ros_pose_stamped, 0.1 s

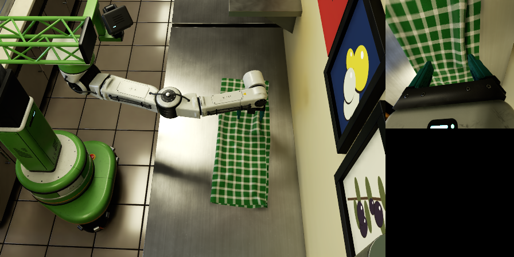R 1002 -20 976, 1 0 -100, 100 -5 1, 85. Camera 871 -966 2339, -7 54 -84, 100 6 -5
pose: {position: {x: 1.0022, y: -0.0204, z: 0.9757}, orientation: {x: 0.726, y: 0.688, z: 0.003, w: 0.002}}
gripper: {position: 0.0845}

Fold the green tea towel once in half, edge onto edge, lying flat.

pose: {position: {x: 0.9830, y: -0.0329, z: 0.9682}, orientation: {x: 0.812, y: 0.583, z: 0.003, w: 0.003}}
gripper: {position: 0.0875}
